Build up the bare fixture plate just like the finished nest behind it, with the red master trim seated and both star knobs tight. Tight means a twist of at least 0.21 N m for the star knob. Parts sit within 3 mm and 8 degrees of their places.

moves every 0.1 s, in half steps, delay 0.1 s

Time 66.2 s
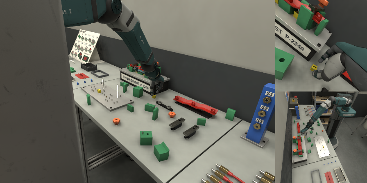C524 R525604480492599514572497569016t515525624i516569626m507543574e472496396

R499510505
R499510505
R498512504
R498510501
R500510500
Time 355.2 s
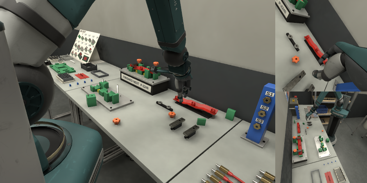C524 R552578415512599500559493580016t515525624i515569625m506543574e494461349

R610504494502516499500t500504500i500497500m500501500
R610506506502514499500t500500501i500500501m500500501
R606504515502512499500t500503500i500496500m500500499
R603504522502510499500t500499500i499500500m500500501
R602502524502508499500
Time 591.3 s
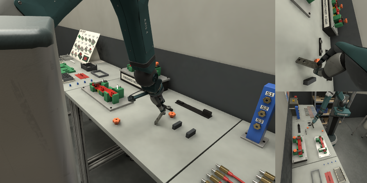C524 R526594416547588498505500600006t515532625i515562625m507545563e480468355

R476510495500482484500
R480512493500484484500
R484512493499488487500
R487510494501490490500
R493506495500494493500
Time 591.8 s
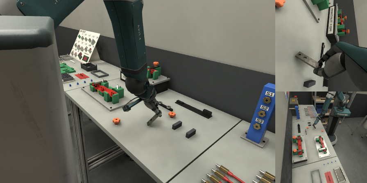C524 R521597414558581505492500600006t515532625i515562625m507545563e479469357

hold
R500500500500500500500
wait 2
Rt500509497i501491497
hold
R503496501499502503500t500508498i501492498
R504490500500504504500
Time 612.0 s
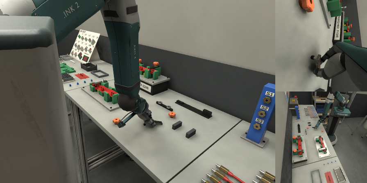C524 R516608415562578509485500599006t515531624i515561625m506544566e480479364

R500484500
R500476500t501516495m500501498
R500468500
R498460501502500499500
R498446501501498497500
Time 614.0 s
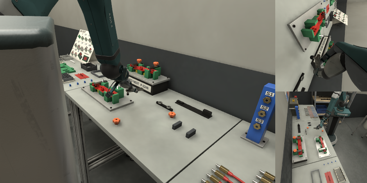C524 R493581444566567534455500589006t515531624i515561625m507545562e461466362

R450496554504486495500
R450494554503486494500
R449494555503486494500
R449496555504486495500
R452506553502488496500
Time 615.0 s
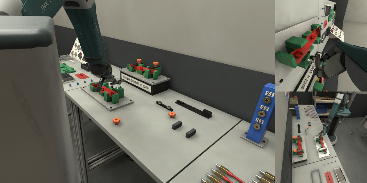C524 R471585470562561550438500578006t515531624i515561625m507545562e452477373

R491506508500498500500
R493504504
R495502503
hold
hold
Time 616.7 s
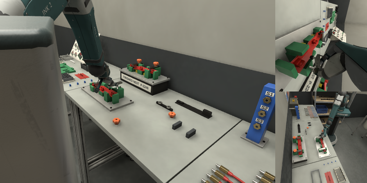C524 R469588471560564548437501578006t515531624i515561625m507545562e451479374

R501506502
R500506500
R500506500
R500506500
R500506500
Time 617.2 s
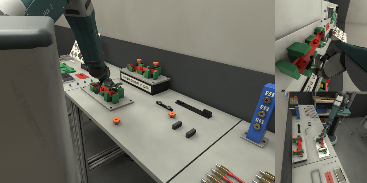C524 R469590472560564548437501578006t515531624i515561625m507545562e451481375

R500506500
R500506500
R500504500
R500504500
R498504501
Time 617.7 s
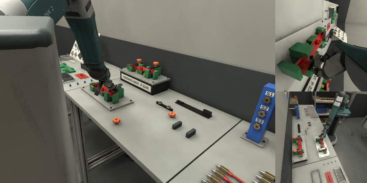C524 R469591472560564548437501578006t515531624i515561625m507545562e451482376

R498506501
hold
R500498500
hold
hold
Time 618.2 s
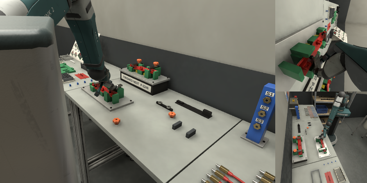C524 R469592472560564548437501578006t515531624i515561625m507545562e451482376

hold
hold
hold
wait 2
R499500498
R499502498
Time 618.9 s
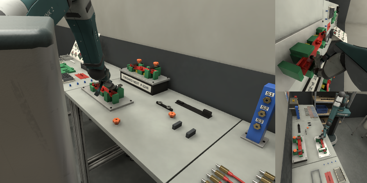C524 R469592472560564548437501578006t515531624i515561625m507545562e451482376

R500504500
hold
R500502500
R499502498
R499504498
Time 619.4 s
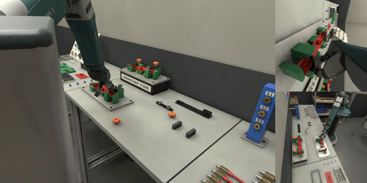C524 R469592472560564548437501578006t515531624i515561625m507545562e451483376

hold
hold
hold
R500498500t500508498i501493498
Rt501500500i500499500
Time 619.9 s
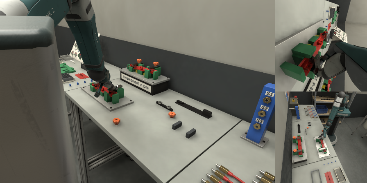C524 R469593472560564548437501578007t515531624i515561625m507545562e451483376

R500496500t500498500i500502500
Rt500496500i500504500
Rt500496500i500504500
Rt500497500
Rt500499500i500503500m500499505
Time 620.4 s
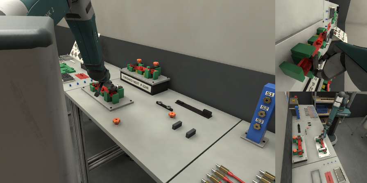C524 R469592472560564548437501578014t516526624i515566626m507545562e451483376

Rm500499506
Rm500499508
Rm500500504
Rm500501504
R500496500m500500502
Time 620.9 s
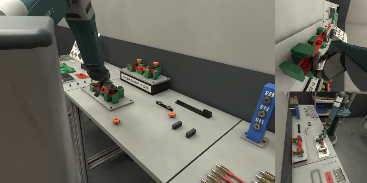C524 R469592472560564548437501578014t516526624i515568626m507544570e451483376

R500488500m500500502
R500470500m500500502
R504454500498502501500t500499500
R521450497496510509500m500500502
R540462493494518517500
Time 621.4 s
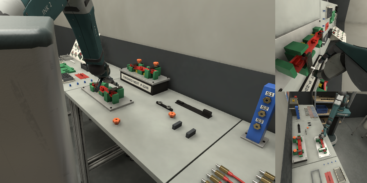C524 R470584471560566546439501579015t515526624i515568626m507544573e452477373

R553482492495524524500
R557496495495526524500i500501500
R558504497494528526500
R555504496493528525500t500499500
R555504496495528524500
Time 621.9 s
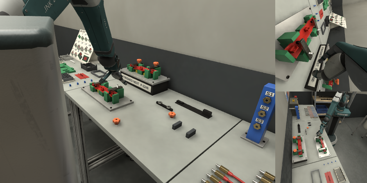C524 R484583469553580529459494591016t515525624i515569626m507544574e458476371

R556504493497528523500
R557502490497528523500
R559502489497528523500i500501500
R558504488497530523500
R558506488497530523500t500499500
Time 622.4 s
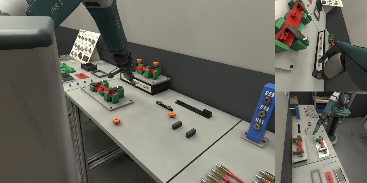C524 R497585467540590515485491598017t515525624i516569626m507544574e464477370

R558506488499530522500
R559506489499530522500
R560506488499530522500
R559506489499530522500t500499500i500501500
R559506489500530521500
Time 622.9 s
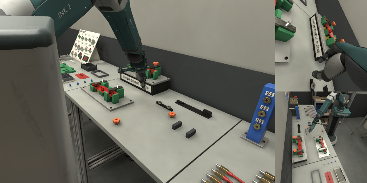C524 R511587464524597504513493599018t515524624i516570626m507544574e472481370

R559506489500530521500
R559508489499530519500
R560508491499530519500t500499500
R558516492499530519500
R556524493501530518500
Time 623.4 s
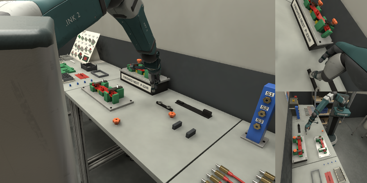C524 R525589461507600499540498592019t515523624i516571626m507544574e479487370

R539544496501522513500
R526556497501514509500
R511550498
R503532498
R501516497
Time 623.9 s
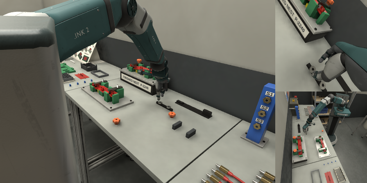C524 R531600461499600499550501586019t515523624i516571626m507544574e483497372

R501510497
R500506500
hold
hold
hold
R500502500
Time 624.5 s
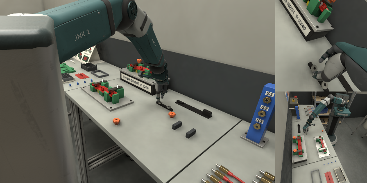C524 R531602461500600499550501586019t515523624i516571626m507544574e483498372

R500508500
R500512500502500499500
R500512500
R499512498
R499514498
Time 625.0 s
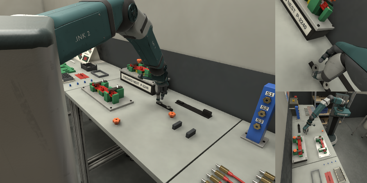C524 R531604461500600500550500586019t515523624i516571626m507544574e484499372

R499514498
R501512497
R502508499
R500506500
R500504500
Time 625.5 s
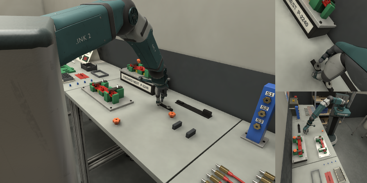C524 R531607460500600500550500586019t515523624i516571626m507544574e484501373

hold
R500502500
hold
hold
hold
R503498501t500501500i500498500
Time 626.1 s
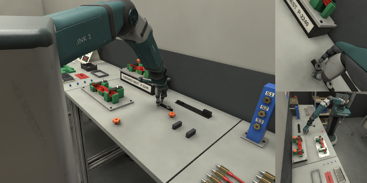C524 R531608460500600500550500586019t515523624i516571626m507544574e484502373

R504498502t500505499i500494499m500500498
Rt500505500i499495500m499500500
Ri500495500
Rt500503500i500496500m500500501
Rt500503500i500494500
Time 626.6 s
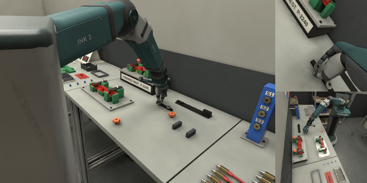C524 R531607461500600500550500586011t515527624i515564626m506544574e484502373

R500498500t500504500i500495500
Rt500499500i500499500
Rt500503499i501496498m500500499
Rt500507498i501492497m500500497
Rt501508498i501493498
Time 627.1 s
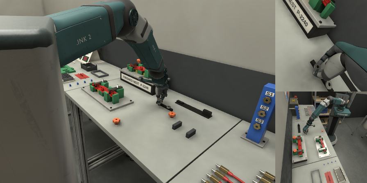C524 R531607461500600500550500586009t515528624i516561625m507544573e484502373

Rt501508498m500500497
Rm500500497
Rm500500497
Ri501493498m500500497
hold
Rm500500497
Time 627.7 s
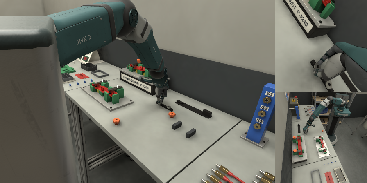C524 R531607461500600500550500586008t515529624i516561625m507544567e484502373

hold
hold
R500496500m500500497
R500490500
R500472500
R496452498
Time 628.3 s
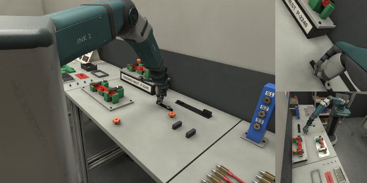C524 R531604461500600500550500586008t515529624i516561625m507544563e484500372

R486428492
R471416482498498501500
R453422467498496501500
R437436455500494500500
R433452456500494500500
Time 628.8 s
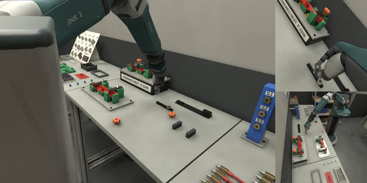C524 R523587454500600500548500588008t515529624i516561625m507544563e478480366

R439462462498494501500
R452474472
R464484482498496501500
R481492490
hold
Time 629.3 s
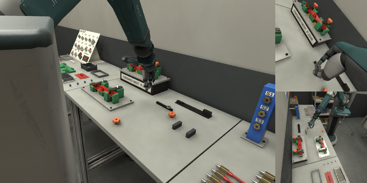C524 R512580448500600500545500589008t515529624i516561625m507544563e472470361

hold
hold
B504500505
B516500519
R498500504 B531501538
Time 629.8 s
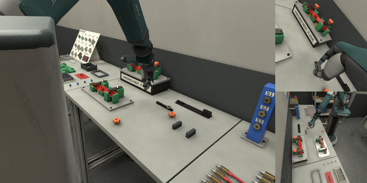C524 R506580452500600500542500591008t515529624i516561625m507544563e470470364

B542502552
R494502506 B544502554
B537502545
B523501527
R504498495
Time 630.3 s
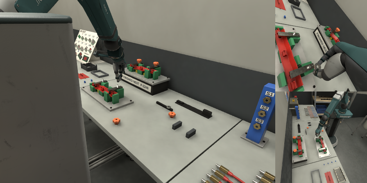C524 R472581475500600499528501596008t515529624i516561625m507544563e449470383

R506498494
hold
hold
hold
R502508499
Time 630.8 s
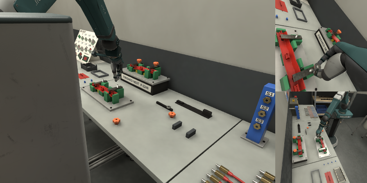C524 R473580475500600500529500596008t515529624i516561625m507544563e449470383

R503516498
R502524499
R502524499
R502520499
R502514499
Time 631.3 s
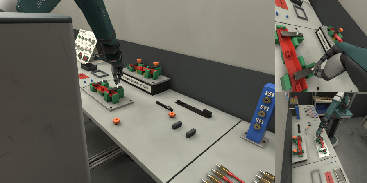C524 R473585475500600499529501596008t515529624i516561625m507544563e450472385

R500510500
R500506500
R501504497
hold
hold
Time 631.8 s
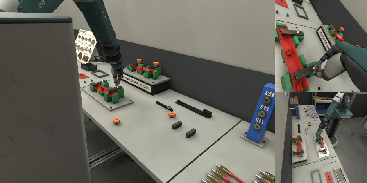C524 R474587474500600499529500596008t515529624i516561625m507544563e450473385

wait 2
R498502501
R498504504
hold
R498504501
R500504500
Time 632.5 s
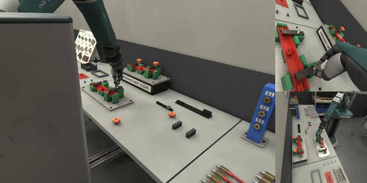C524 R473588475500600499529500596008t515529624i516561625m507544563e450474386

R500506500
R499504503
R498504501
R498504501
R500506500
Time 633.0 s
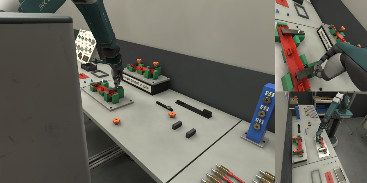C524 R473589475500600500529500596008t515529624i515561625m507544563e450475386

R500508500
R500508500
hold
R500502500
hold
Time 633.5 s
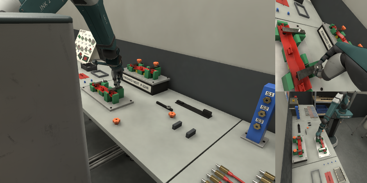C524 R473590475500600500529500596008t515529624i516561625m507544563e451475387

hold
Rt500504499i500497499
Rt500501500i500499500
Rt500498500i500502500
Rt500496500i500504500
Rt500493500i500510500m500500502
Rt501493500i500511500m500497504
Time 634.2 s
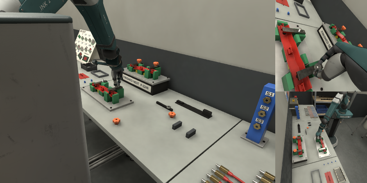C524 R473590475500600500529500596013t515526624i516564625m507544563e451475387

Rt501497500i500510500m500498507
Ri500502500m500499507
Rt500501500m499501506
Ri500497500m499502504
hold
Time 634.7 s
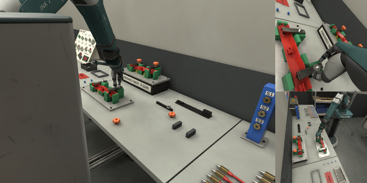C524 R473590475500600500529500596020t516522624i515572625m506542572e451475387

hold
R500496500m500500501
R499488498
R499470498
R504454495500502500500
